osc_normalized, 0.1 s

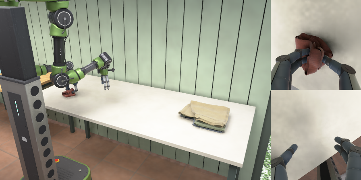R 373 -288 177, 0 0 -100, -63 -78 -1, 100, tips 0 -59 146, 12 58 147, -12 58 147. L 405 103 33, -2 32 -95, 8 -94 -32, 22, tips 0 16 139, 12 -22 143, -12 -22 144. Base. Camera -1003 -1319 856, 80 45 -39, 48 -88 -2

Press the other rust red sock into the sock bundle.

[0.000, 0.000, 0.000, 0.000, 0.000, 0.000, -0.60, 0.000, 0.000, 0.000, 0.000, 0.000, 0.000, 0.000, 0.000, 0.000, 0.006, -0.017, -0.002, 0.033, 0.008, 0.000, 0.49, 0.000, 0.050, 0.014, 0.000, -0.030, 0.010, 0.000, -0.030, 0.011, 0.000, 0.000, 0.000]
